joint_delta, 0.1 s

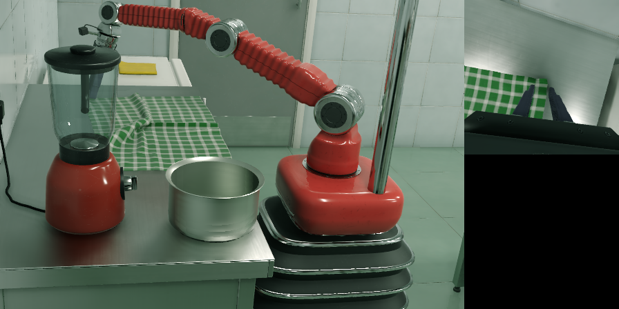R joints 35 62 32 13 76 -47, 730 -421 26, 27 7 -96, 19 -98 -2, 38. Camera 690 1697 693, -19 -90 -38, -98 18 7

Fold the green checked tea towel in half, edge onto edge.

R500501504500496498500
